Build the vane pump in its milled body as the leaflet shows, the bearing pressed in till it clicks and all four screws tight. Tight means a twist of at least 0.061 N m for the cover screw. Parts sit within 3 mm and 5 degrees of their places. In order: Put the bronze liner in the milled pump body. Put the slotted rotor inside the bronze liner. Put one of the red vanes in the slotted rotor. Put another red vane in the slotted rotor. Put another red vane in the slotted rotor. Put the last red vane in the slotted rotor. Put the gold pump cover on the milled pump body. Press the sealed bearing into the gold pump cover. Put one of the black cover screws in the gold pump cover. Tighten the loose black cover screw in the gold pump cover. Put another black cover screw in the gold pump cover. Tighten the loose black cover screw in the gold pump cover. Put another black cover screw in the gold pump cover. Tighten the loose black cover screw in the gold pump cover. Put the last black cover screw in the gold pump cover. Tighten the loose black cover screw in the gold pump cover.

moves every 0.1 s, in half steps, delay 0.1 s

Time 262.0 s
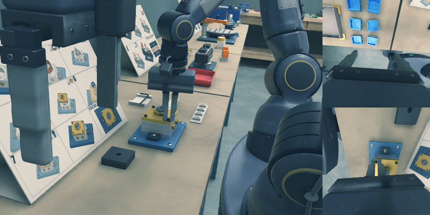C522 R510588447501600502403500523007e561478473 L483537320500600500527500596110e561477313

R501498498499610502500
R499498497499610502500
R499498497500610500500
R498498499500606500500
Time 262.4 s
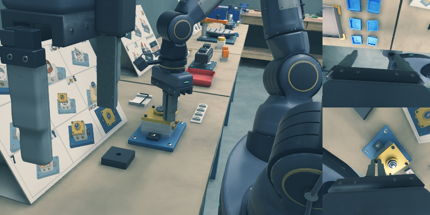C522 R510589447502600501452500587007e561477470 L483537320500600500527500596110e561477313

R500498500499610502500
R500498500501608503500
R498498499502606501500
R500498500500606500500
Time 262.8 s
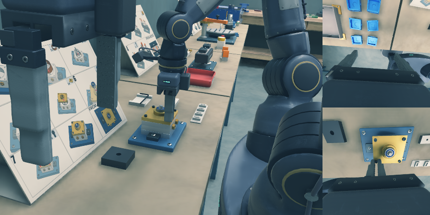C522 R510589447502600499531500595007e561476467 L483537320500600500527500596110e561477313

R500498500499608502500
R500498500499610502500
R500498500500610500500
R500498500502608501500
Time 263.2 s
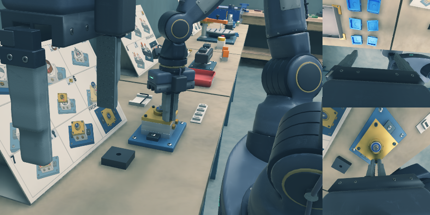C522 R510589447501600498591500542007e562475464 L483537320500600500527500596110e561477313

R500498500502610501500
R500498500500606500500
R500498500499608502500
R500498500500608500500
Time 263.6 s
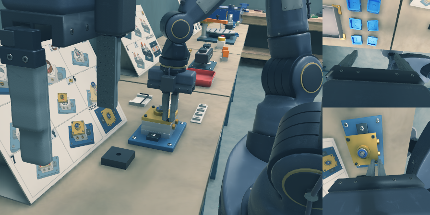C522 R510589447500600498592499461007e563473459 L483537320500600500527500596110e561477313

R500498500500600500514
R502496501502564501507
hold
R502496501500502500500
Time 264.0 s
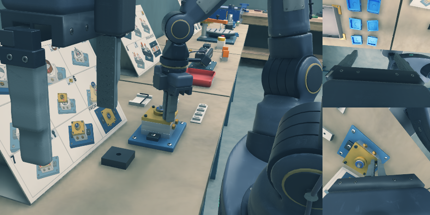C522 R510589447498600499548500412007e563473455 L483537320500600500527500596110e561477313

hold
R503500499
hold
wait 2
R502498501500454500500
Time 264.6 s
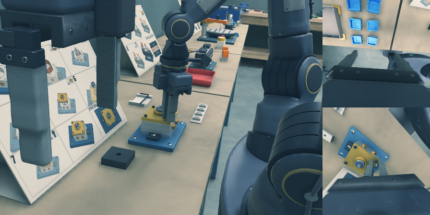C522 R509588447498600499547500412014e563472455 L483537320500600500527500596110e561477313

R502498501500408500500
R502496504499392502500
R503496502500392500500
R504496500500394500500
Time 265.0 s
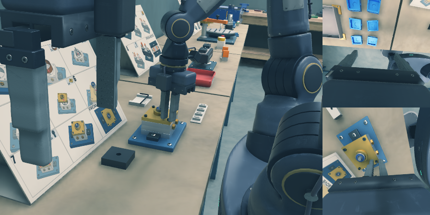C522 R509588447499600498590500457014e564473460 L483537320500600500527500596110e561477313

R503496499500390500500
R502496501500392500500
R503496499500390500500
R503496499500390500500
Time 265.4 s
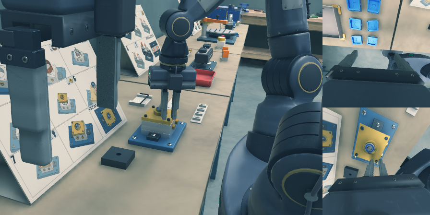C522 R509587447500600498596500528014e564474463 L483537320500600500527500596110e561477313

R502496501500394500500
R502498501500390500500
R503500502500392500500
R504500500500392500500
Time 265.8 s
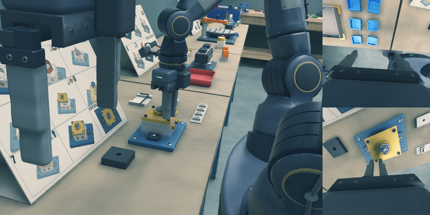C522 R510587447502600499544500590014e563475467 L483537320500600500527500596110e561477313

R503500502500392500500
R503500502500390500500
R502498501500390500500
R502498501500390500500
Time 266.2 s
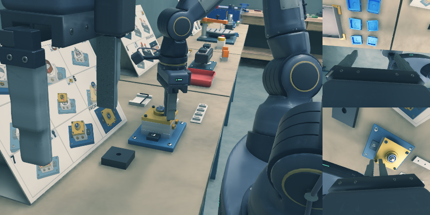C522 R510587447502600501465500594014e563476470 L483537320500600500527500596110e561477313

R500500500500392500500
R500500500500390500500
R502500501500390500500
R502500501500392500500
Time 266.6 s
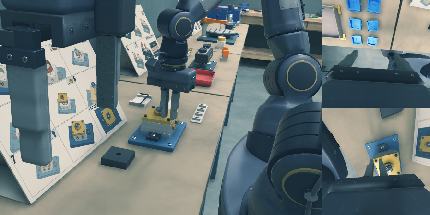C522 R510587447501600502404500527014e562477473 L483537320500600500527500596110e561477313

R500498500500390500500
R500498500500390500500
R503498499499392502486
R503500499499392502500
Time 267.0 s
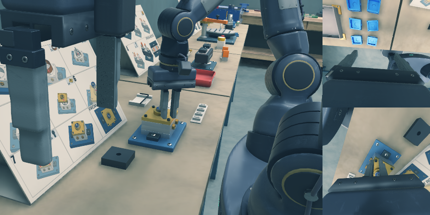C522 R510587447500600502410501456014e562478475 L483537320500600500527500596110e561477313

R502500501500390500500
R502500501500394500500
R500498500500392500500
R501498498500392500500
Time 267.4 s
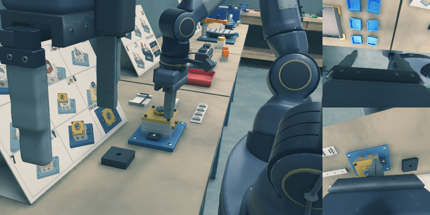C522 R509587447498600501471500404000e563480479 L483537320500600500527500596110e561477313

R501500498499400502500
R502500501499438502500
hold
hold
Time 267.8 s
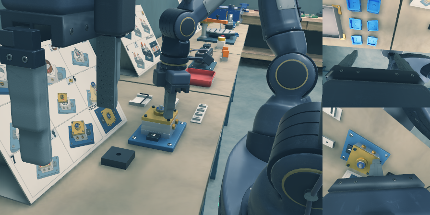C522 R509587447498600499537500407000e563481482 L483537320500600500527500596110e561477313

hold
R503502499500500500500
R503508499
R501512498
R500514500
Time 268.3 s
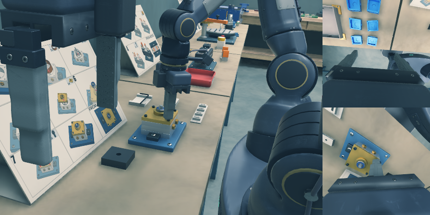C522 R509587447498600499539500408000e562481482 L483537320500600500527500596110e561477313

R500520500500522500500
R500522500500558500500
R502522501498582499500
R500522500498592499500
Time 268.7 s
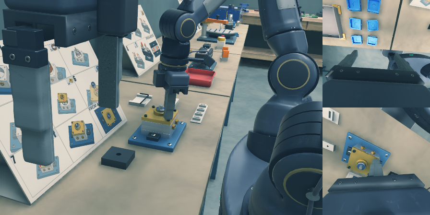C522 R509588447498600500520501402000e562481481 L484537320500600500527500596110e561477313

R500524500500594500500
R501524498499596502500
R501522498499592502500
R501522498498594499500
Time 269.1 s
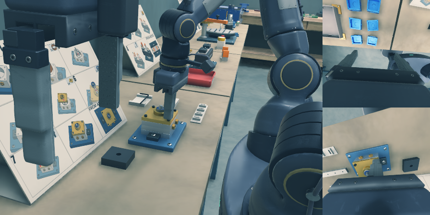C522 R510588447498600502445500416000e562479477 L484537320500600500527500596110e561477313

R501524498498594499500
R499524497499594502500
R499522497499594502500
R499522497498594499500
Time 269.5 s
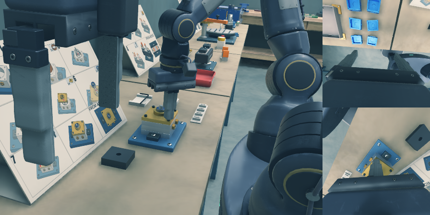C522 R510588447499600503404500471000e562478474 L484537320500600500527500596110e561477313

R499524497498594499500
R498524499499594502500
R497524498499594502500
R497522498500592500500
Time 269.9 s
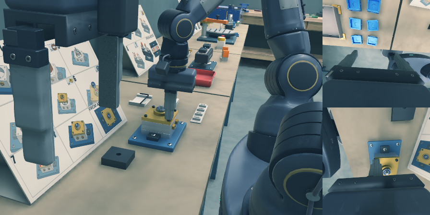C522 R510588447501600502405500532000e562477472 L484537320500600500527500596110e561477313

R497524498500592500500
R497524498499594502500
R497524498499594502500
R496522500499592502500
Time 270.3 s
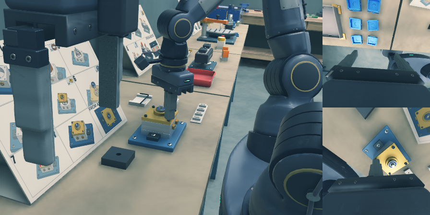C522 R510588447502600502448500585000e561476469 L484537319500600500527500596110e561477313

R496522500500594500500
R496524500498592499500
R496524500499592502500
R497524501499594502500
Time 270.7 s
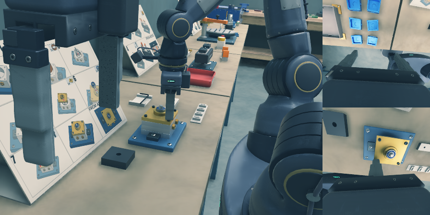C522 R510588446503600500523500597000e562475465 L484537319500600500527500596110e561477313

R497524501499592502500
R496524502500592500500
R496524502500594500500
R496524502500590500500
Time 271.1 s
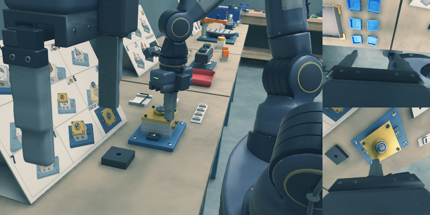C522 R510588446502600499574500567000e562474463 L484537319500600500527500596110e561477313

R499524502499572502500
R501500503500470500500
hold
hold
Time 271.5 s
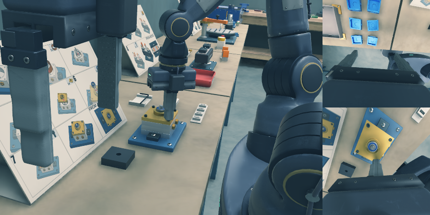C522 R509587446501600499590499544000e563474462 L483537319500600500527500596110e561477313

hold
hold
R502482501500500500514
R504462505500500500539
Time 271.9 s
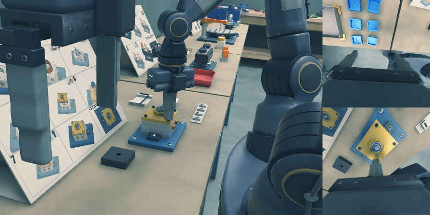C522 R509587447502600499586499551000e563474462 L483537320500600500527500596110e561477313

R519442514
R535430524500500500540
R546426533500500500540
R551428539500500500540
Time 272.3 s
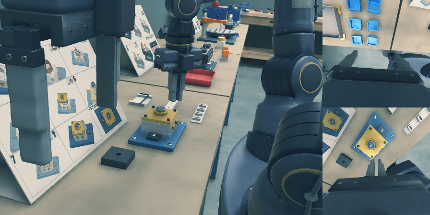C522 R515572451501600499586500551023e580473468 L483537320500600500527500596110e561477313

R551434539500500500540
R545446534501500498540
R534462525501500498540
R524476519500500500540
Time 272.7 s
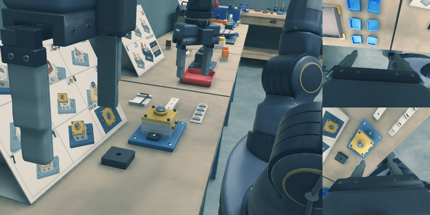C522 R525560459501600498586500551081e597477474 L483537320500600500527500596110e561477313

R513488510500500500529
hold
R500500500
hold
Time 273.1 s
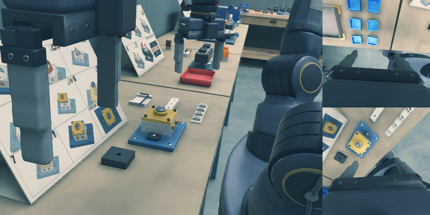C522 R526558460501600498586500551110e600478475 L483537320500600500527500596110e561477313

hold
hold
hold
R500502500
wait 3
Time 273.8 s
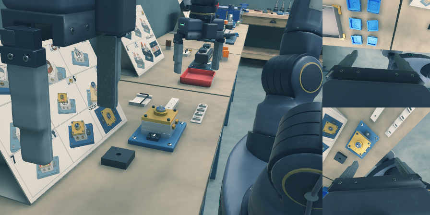C522 R526559460501600499586500551110e599478475 L483537320500600500527500596110e561477313

hold
hold
hold
hold
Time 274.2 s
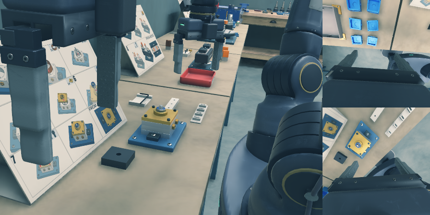C522 R526559460501600499586500551110e599478475 L483537320500600500527500596110e561477313

hold
hold
hold
hold
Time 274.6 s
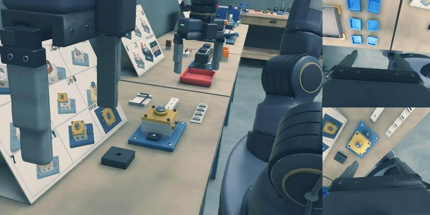C522 R526559460501600499586500551110e599478475 L483537320500600500527500596110e561477313

done
